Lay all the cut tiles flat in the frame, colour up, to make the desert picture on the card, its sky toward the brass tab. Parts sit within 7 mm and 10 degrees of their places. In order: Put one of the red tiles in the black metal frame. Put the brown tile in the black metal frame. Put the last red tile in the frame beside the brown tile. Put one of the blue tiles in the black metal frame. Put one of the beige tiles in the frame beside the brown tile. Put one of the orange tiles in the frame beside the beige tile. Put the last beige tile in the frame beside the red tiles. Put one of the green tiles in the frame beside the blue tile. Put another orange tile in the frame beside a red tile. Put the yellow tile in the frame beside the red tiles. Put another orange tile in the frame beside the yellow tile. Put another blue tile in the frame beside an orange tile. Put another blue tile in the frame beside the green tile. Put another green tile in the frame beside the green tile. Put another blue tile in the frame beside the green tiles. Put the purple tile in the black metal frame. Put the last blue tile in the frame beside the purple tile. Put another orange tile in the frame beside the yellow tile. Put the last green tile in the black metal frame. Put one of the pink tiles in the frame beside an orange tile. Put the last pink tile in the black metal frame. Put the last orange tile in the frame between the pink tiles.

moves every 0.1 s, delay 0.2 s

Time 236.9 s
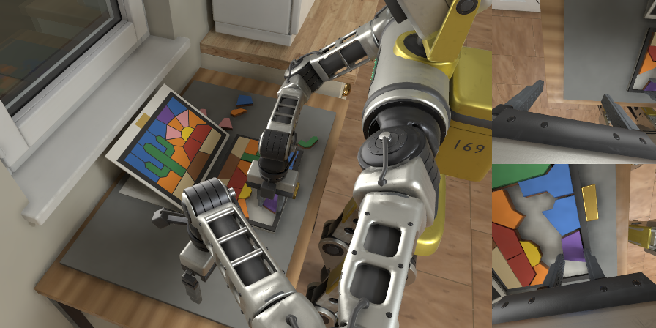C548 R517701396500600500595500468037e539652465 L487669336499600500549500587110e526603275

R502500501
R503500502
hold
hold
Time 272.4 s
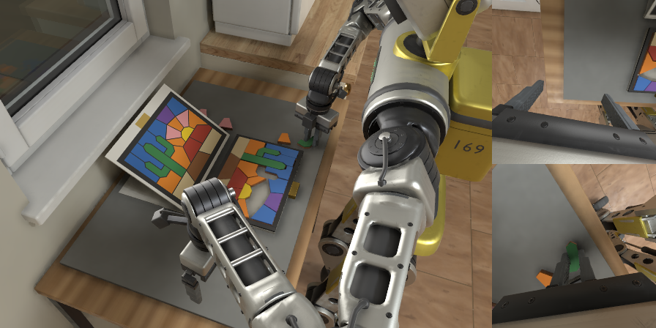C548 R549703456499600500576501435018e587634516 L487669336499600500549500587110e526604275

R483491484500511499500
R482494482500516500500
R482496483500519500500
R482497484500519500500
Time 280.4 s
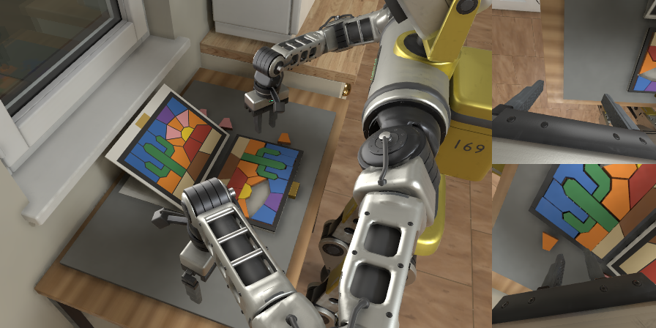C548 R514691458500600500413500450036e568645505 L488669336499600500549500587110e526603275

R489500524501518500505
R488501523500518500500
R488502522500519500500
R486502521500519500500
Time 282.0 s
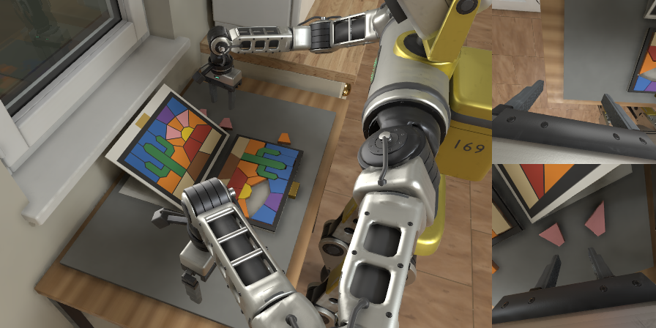C548 R482696488500600500415500553052e553643498 L487669336499600500549500587110e526603275

R478507495
R487505497
R492503498
hold
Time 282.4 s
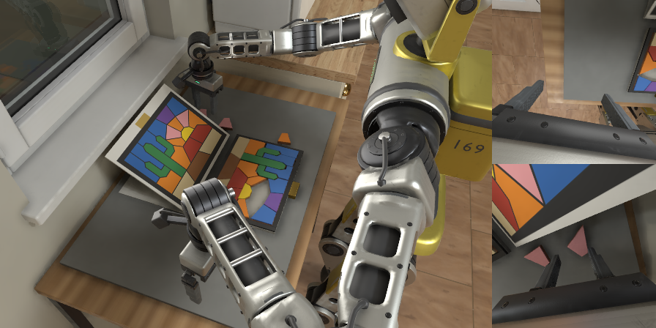C548 R469699486501600500416501554052e540640488 L487669336499600500549500587110e526603275

R499500499
R500500500
hold
hold
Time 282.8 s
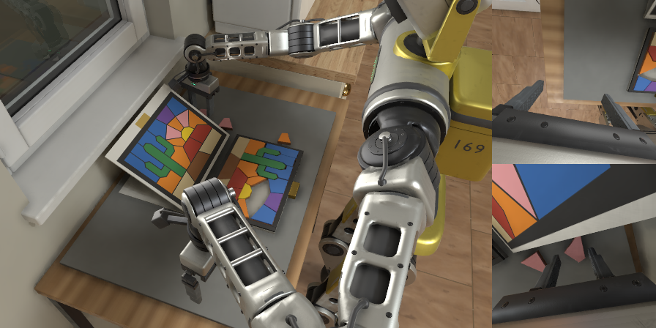C548 R467700485500600500416500554052e539639486 L487669336499600500549500587110e526603275

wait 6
R500502500
R500504501
R500506500
R500506500
R500505500
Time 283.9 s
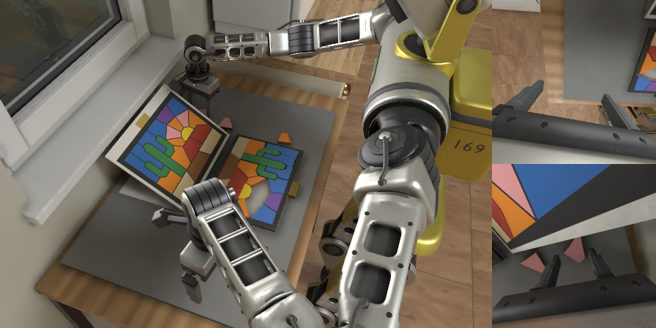C548 R467701485500600500416500554052e539639486 L487669336499600500549500587110e526603275

R500505500
R500504500
R500503500
R500502500
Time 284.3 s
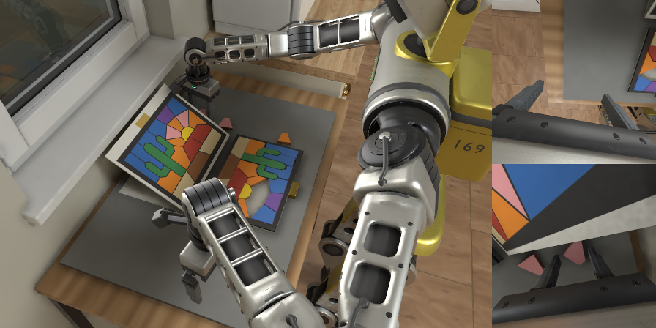C548 R467703485500600500416500554052e538640485 L487669336499600500549500587110e526603275

hold
hold
R500500499500500501496
hold
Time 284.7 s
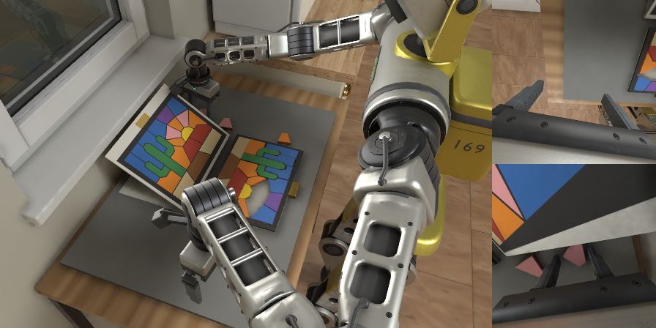C548 R467704486500600500416500554052e538640485 L487669336499600500549500587110e526603275

R500500500500500500496
hold
R500500500500500500496
hold
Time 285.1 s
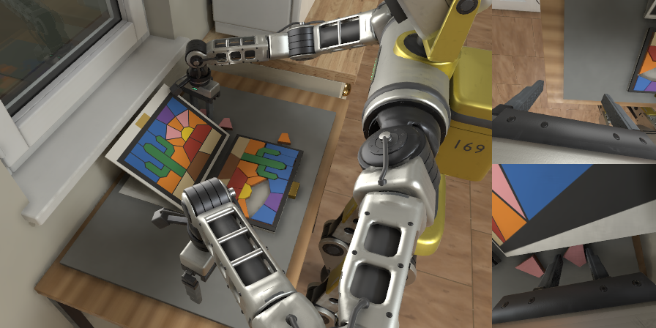C548 R467704485500600500416500554045e539640485 L488669336499600500549500587110e526603275

R500500500500500500496
hold
R500500500500500500496
hold
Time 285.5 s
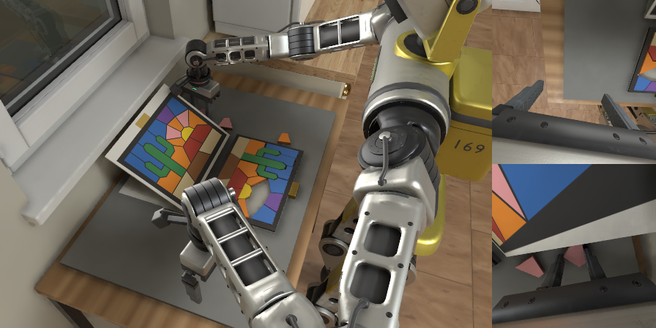C548 R467704485500600500416500554038e539640485 L487669336499600500549500587110e526603275

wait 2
R502495501
R506489503
R518485504
R531484503
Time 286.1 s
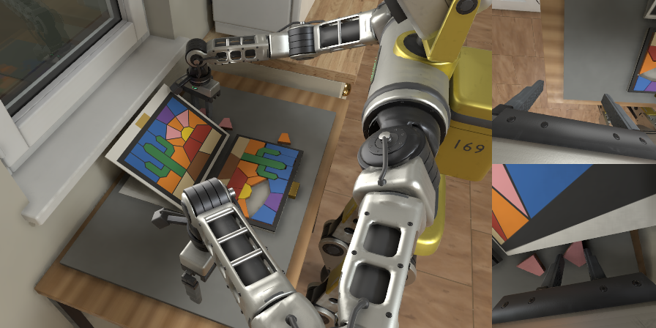C548 R467703486500600501416499554038e539640486 L487669336499600500549500587110e526603275

R540485499499499500500
R543487492499498500500
R543490484500495499500
R540492477500491499500
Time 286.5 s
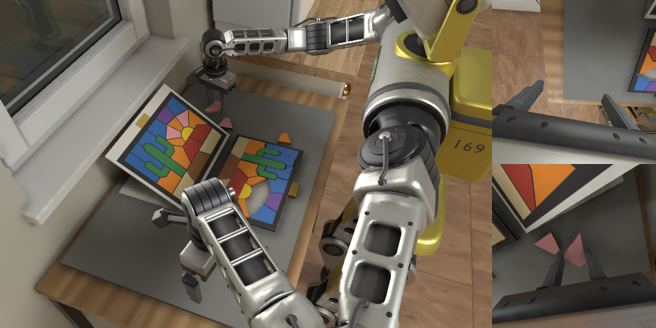C548 R481696486499600500415499553038e551643496 L487669336499600500549500587110e526603275

R536494470499489499500
R532496465499489499500
R527497461500488499500
R523497459500487499500
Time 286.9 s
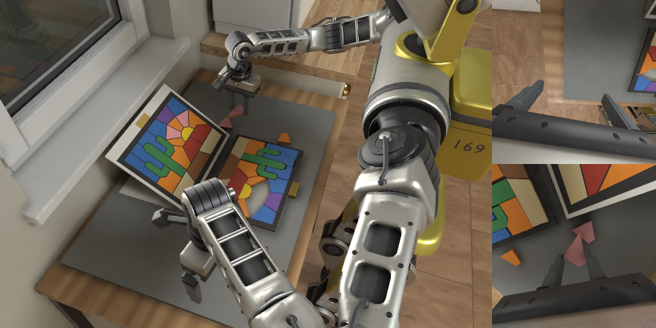C548 R498693476499600500409499542038e564646502 L488669336499600500549500587110e526603275

R519497456500487500500
R516498454500486500500
R512499453500486500500
R509500453499487500500
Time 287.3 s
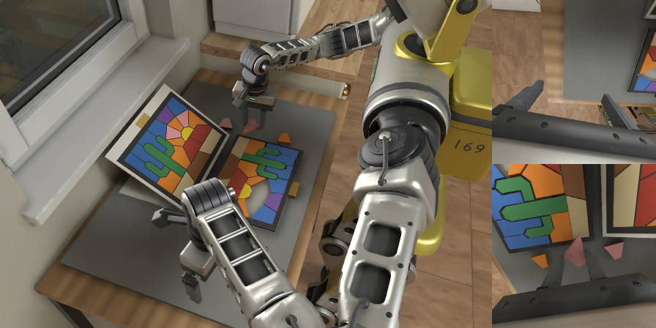C548 R507692458499600501403499524038e565649500 L487669336499600500549500587110e526603275

R506501452499487499500
R503502451500487500500e473501479
R501502451500487500500
R500502452500488500500
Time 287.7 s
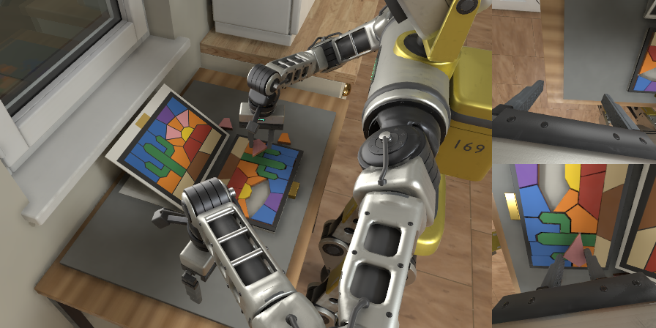C548 R511692437500600500400500504038e559653492 L488669336499600500549500587110e526603275

R497503453500489500500
R493504453500491500500
R492505455499493500500
R493505460499496500500
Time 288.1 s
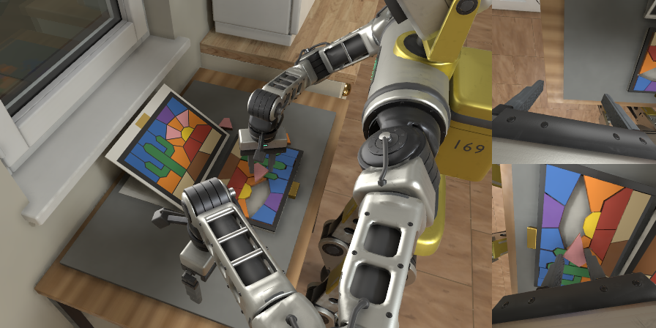C548 R511693417500600501401500487038e547654479 L488669336499600500549500587110e526603275

R494506469
R495507479
R497507488
R499506493
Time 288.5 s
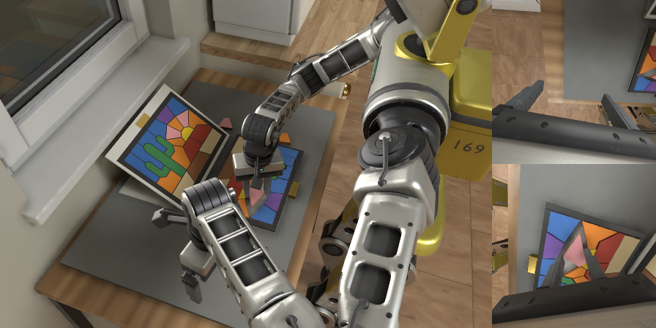C548 R508696401500600500402500482038e541655465 L487669336499600500549500587110e526603275

R499504497
hold
hold
hold
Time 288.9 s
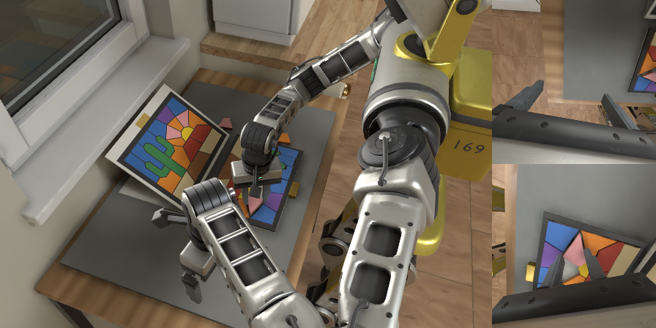C548 R507698398500600500402500482038e540655461 L487669336499600500549500587110e526603275

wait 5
R500501500
R500502499
R500502499501500500500
R500502499
hold
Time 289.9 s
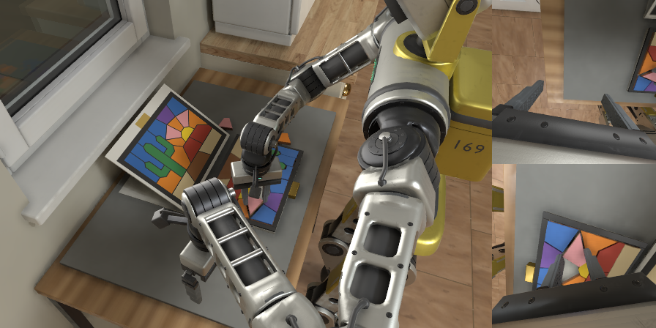C548 R507698398500600500402500482038e540655461 L487669336499600500549500587110e526603275

R500501500
R500501500
hold
hold
hold
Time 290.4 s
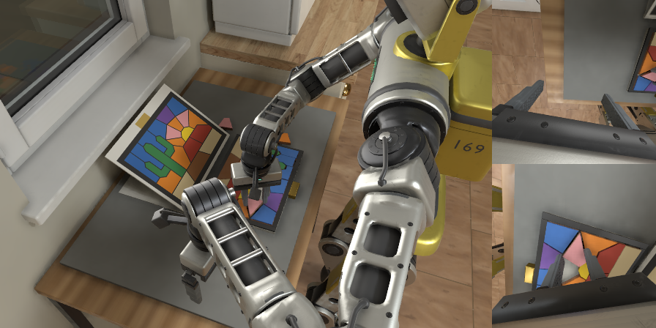C548 R507699398500600501402500482038e540655461 L487669336499600500549500587110e526603275

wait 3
R500501500
R500502500
hold
R500501500
R500502500
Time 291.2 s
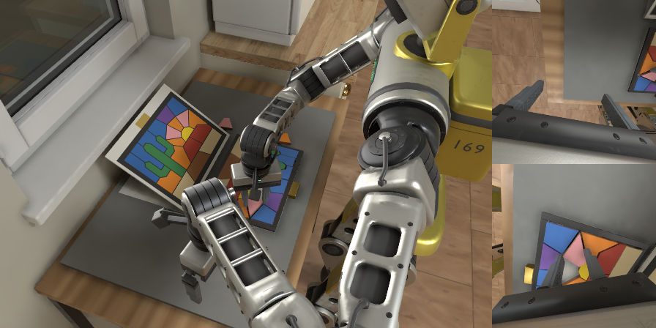C548 R507700398500600501402500482038e540655461 L487669336499600500549500587110e526603275

hold
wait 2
R500500499
hold
hold
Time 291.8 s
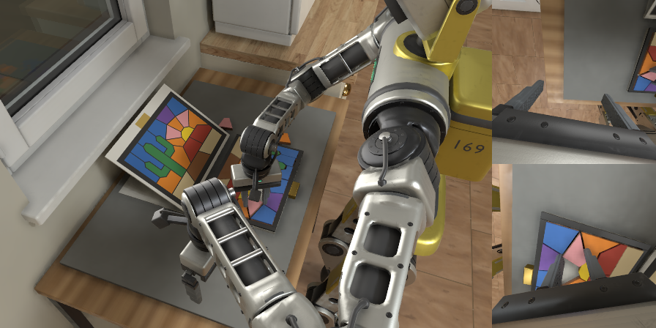C548 R507700398500600501402500482038e541655461 L487669336499600500549500587110e526603275

R500499499
hold
hold
hold
hold
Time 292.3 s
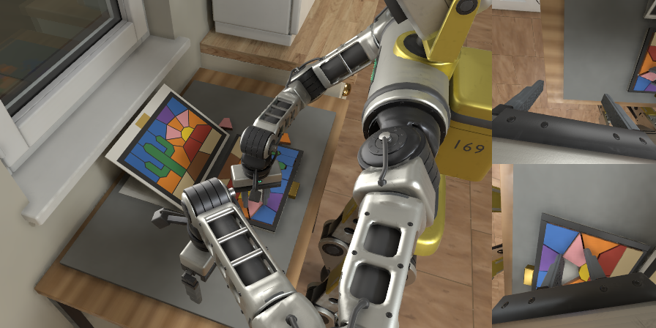C548 R507700398500600501402500482038e541655460 L487669336499600500549500587110e526603275

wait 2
R500501500
hold
R500501500
hold
R500500500500499500515
R500500500500499500507
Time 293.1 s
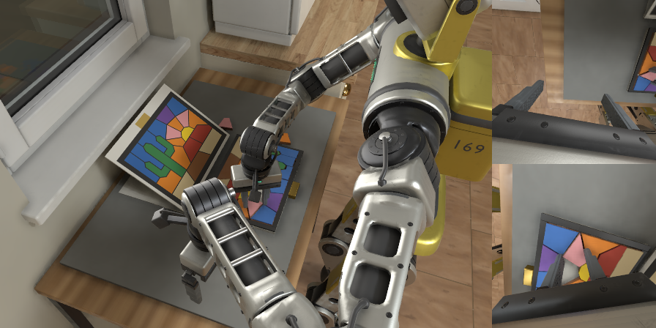C548 R507700398500600501402500482038e541655460 L487669336499600500549500587110e526603275

R500500500500500500496
R500500500500500500496
R500500500500500500496
hold
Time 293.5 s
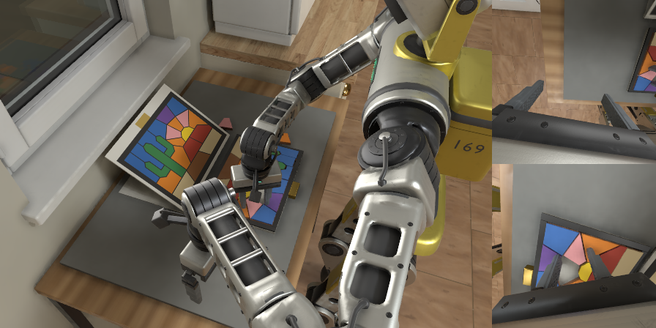C548 R507700398500600501402500481049e541655460 L487669336499600500549500587110e526603275

hold
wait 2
R500493500499500500500
R501486502
R503484515500502500500
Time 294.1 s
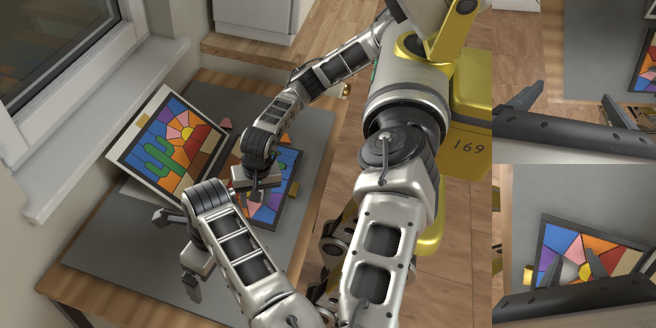C548 R507700398500600501402500481045e541655460 L487669336499600500549500587110e526603275

R506486529500504500500e501492529
R507490540500507499500e505489541
R508493545500509499503
R506495547500510500500
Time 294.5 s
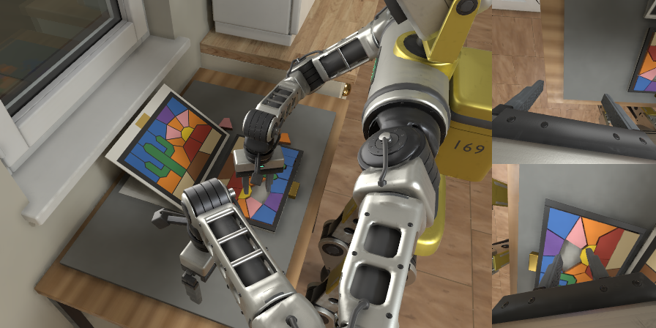C548 R509694406500600500401500485045e541654467 L488669336499600500549500587110e526603275

R504497548500511500504
R502498548500512499500
R501498547500512499500
R500499547501512500500
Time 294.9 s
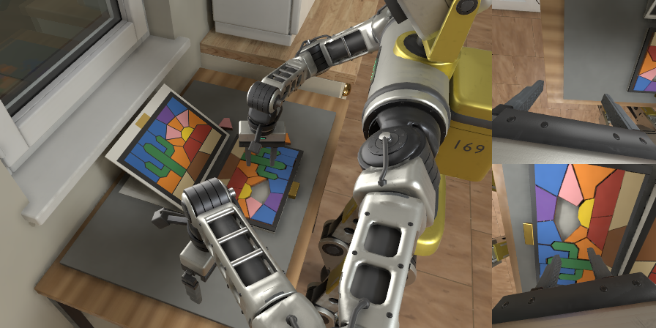C548 R511692426500600499400500501050e548651484 L487669336499600500549500587110e526603275

R499500548501512500504
R496501549500512500500
R493501549500512500503
R490502548500512500500
